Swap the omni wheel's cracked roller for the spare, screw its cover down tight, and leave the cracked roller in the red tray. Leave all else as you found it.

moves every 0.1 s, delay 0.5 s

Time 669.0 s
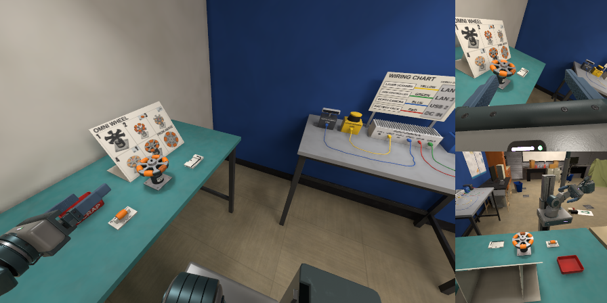C535 R422578319519512597589457488110e458587190 E431536

hold
E509501
E531503
E563507
E598511
E628515
E648517
E655517
E649517
E630514
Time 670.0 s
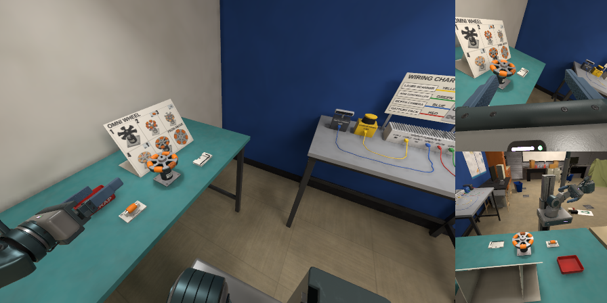C536 R435577329532512594587457476110e453587196 E439536

E601511
E564507
hold
hold
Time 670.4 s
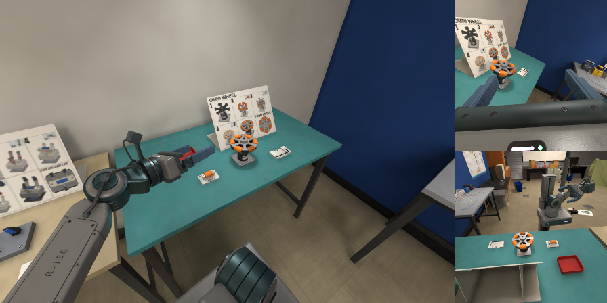C540 R501576350579512560559457432110e443585228 E473540

hold
hold
hold
hold
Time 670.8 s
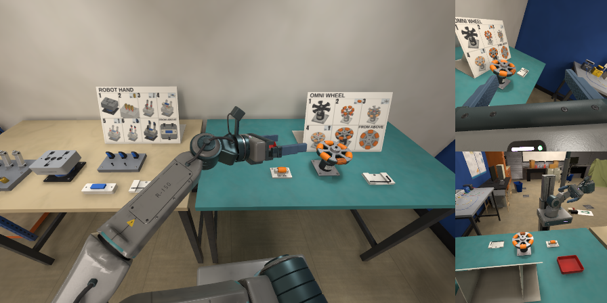C542 R550575340596512524527457414110e447584252 E497543

hold
B500500495
B501500485
B502500472
R501500501 B504500459
B505500448
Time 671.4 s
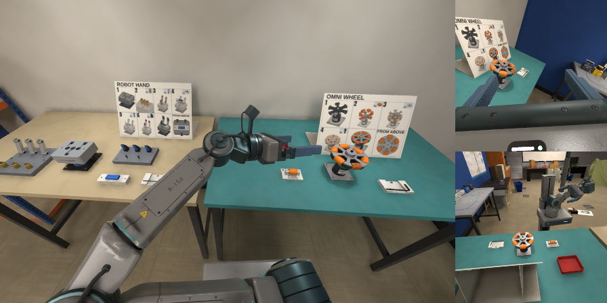C542 R553575338597512521524457413110e448584254 E498543

R501500500 B505500439
B505500431
R501500499 B506500425
B507499419
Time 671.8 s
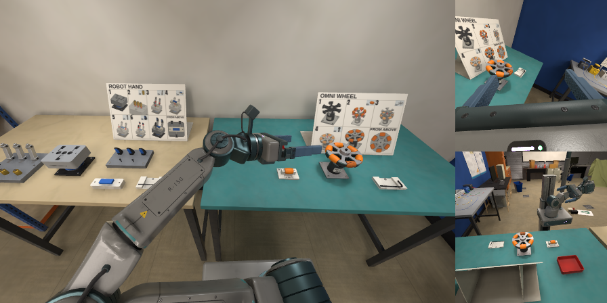C542 R553575339597512521524457413110e448584254 E498543

B508499415
R501500500 B508499413
B507499414
B507499417
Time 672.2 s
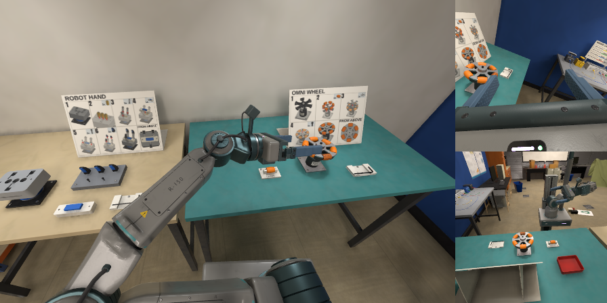C542 R553575338597512521524457413110e448584254 E498543

B506499421
B506499427
R500500500 B505500434
B505500443
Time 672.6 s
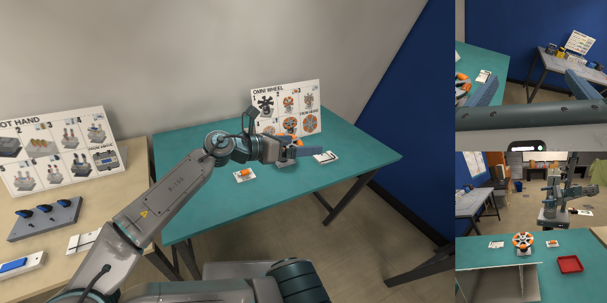C543 R553575338597512521524457413110e448584254 E498543

B504500453
B503500464
R499500500 B502500476
B501500489
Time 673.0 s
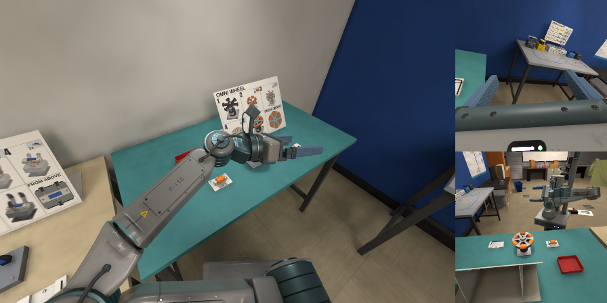C542 R553575338597512521524457413110e448584254 E498543

hold
hold
hold
hold
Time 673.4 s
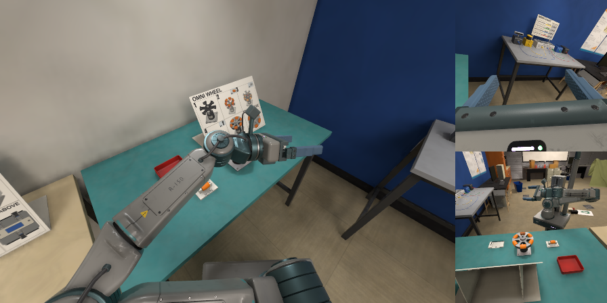C543 R553575338597512521524457413110e448584254 E498543

B500500500
hold
R501500500501500502500
R501499499502501504500
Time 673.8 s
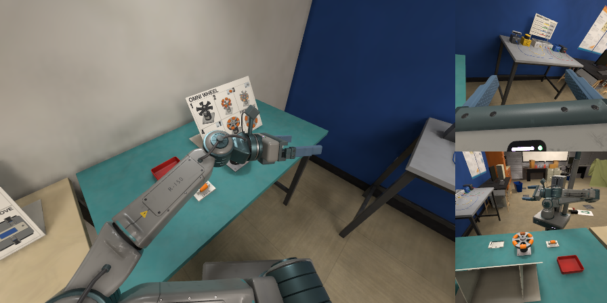C542 R553575338597512521524457413110e448584254 E498543

R502499499502501505500e506485497
R502499499503501506500
R503499498503502508500e511477495
R503499498504503510500e514472495
R504499498504503512500
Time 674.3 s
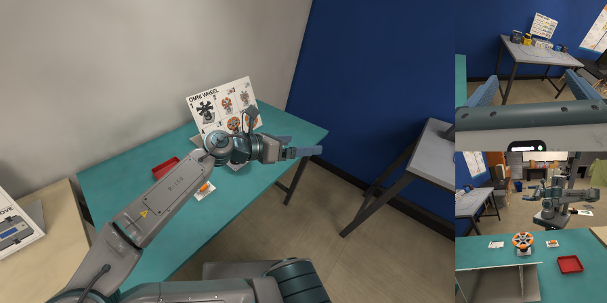C542 R553575338597514521525459412110e449583253 E498543

R505499498505504513500e518468496
R506500497505504514500e523465496
R507500497505505515500e527462496
R509500497504506516500e530461498
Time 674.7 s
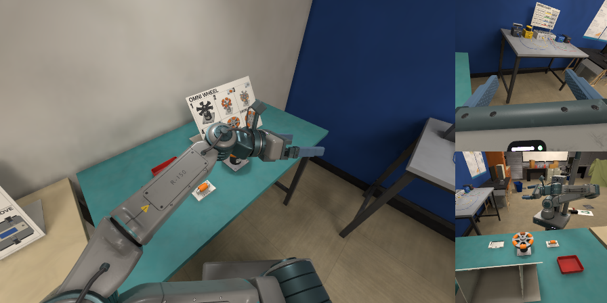C542 R554575338595523519527465410110e453574252 E498543

R510501497504507517500e534460500
R511503497503508517500e538460501
R512504496502509518500e542461503
R512505497501510518500e545462506
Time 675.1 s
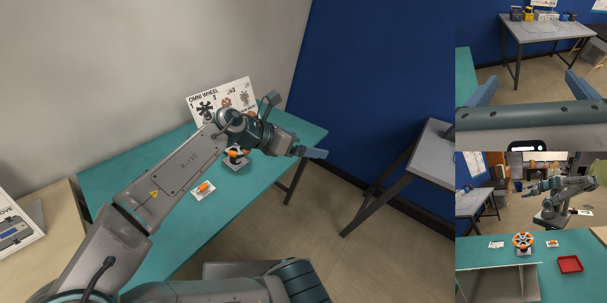C542 R556575337590540516527477407110e462560250 E498543

R514506498500511519500e548464509
R515507498500512519500e551466511
R513507502500511519500e555469512
R505504515505509518500e558472510
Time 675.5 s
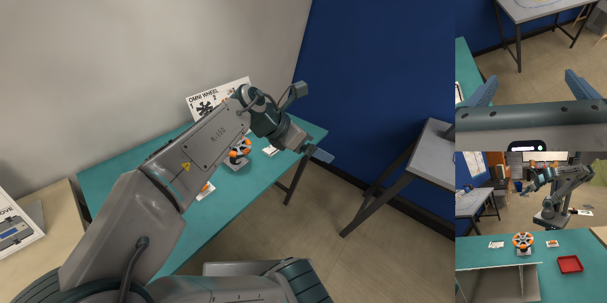C542 R560576335580560509521487403110e476544250 E498543

R494501533511507517500e560477510
R486500546515506517500e560481513
R481502550515506517500e557485520
R478505551512507518500e552490527
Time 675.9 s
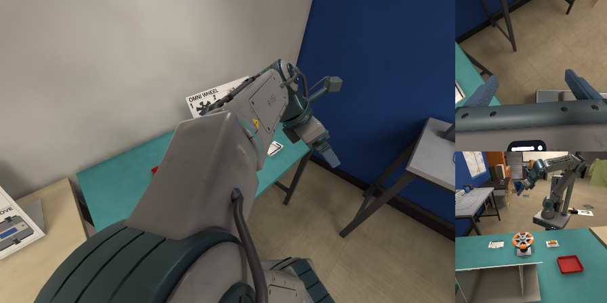C542 R565578335562579498508491401110e497531254 E498543

R475510550509509517500e546494534
R472514549507510517500e540498539
R470517547505510516500
R467520545503510514500
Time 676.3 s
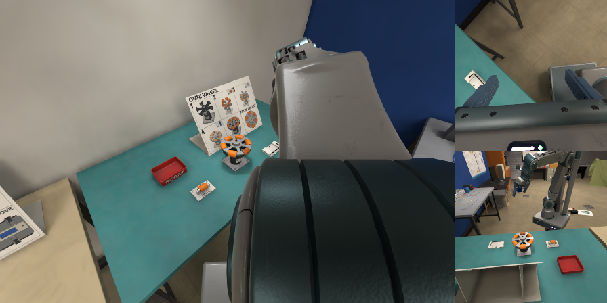C542 R560579351542591507499509400110e520523260 E498543

R465523542501510512500e518508546
R463525538499510511500e510511546
R462526534498509509500e504512544
R464526530498509508500e501513541
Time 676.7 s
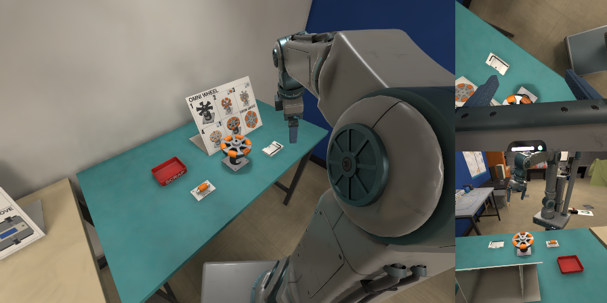C542 R549584370521597512482516403110e537521275 E498543

R465527526497509506500e497514538
R466526522497508505500e494514534
R468525518497507504500e492514530
R472522514498506503500e491512525
